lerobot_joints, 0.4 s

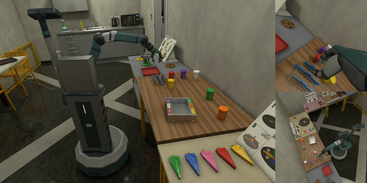R joints 75 19 83 41 0, 236 -590 196, 0 0 -100, 26 -97 0, 31, tips 15 25 124, 21 70 125, 4 72 125. Torso joints 472. Base. Camera -1163 -548 691, 86 9 -50, 7 -100 -6
{"j1.pos": 74.8, "j2.pos": 19.3, "j3.pos": 83.0, "j4.pos": 40.7, "j5.pos": 0.5, "grip.pos": 33, "thumb_x.pos": 15.5, "thumb_y.pos": 24.8, "thumb_z.pos": 123.9, "index_x.pos": 21.1, "index_y.pos": 69.8, "index_z.pos": 124.7, "middle_x.pos": 4.3, "middle_y.pos": 72.4, "middle_z.pos": 124.8, "t1.pos": 472.3, "forward.pos": 0.0, "left.pos": 0.0, "turn_left.pos": 0.0}

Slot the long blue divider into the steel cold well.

{"j1.pos": 78.4, "j2.pos": 24.1, "j3.pos": 86.1, "j4.pos": 32.6, "j5.pos": 0.1, "grip.pos": 29, "thumb_x.pos": 15.4, "thumb_y.pos": 24.5, "thumb_z.pos": 123.9, "index_x.pos": 21.1, "index_y.pos": 69.3, "index_z.pos": 126.0, "middle_x.pos": 4.3, "middle_y.pos": 69.5, "middle_z.pos": 125.2, "t1.pos": 472.3, "forward.pos": 0.0, "left.pos": 0.0, "turn_left.pos": 0.0}
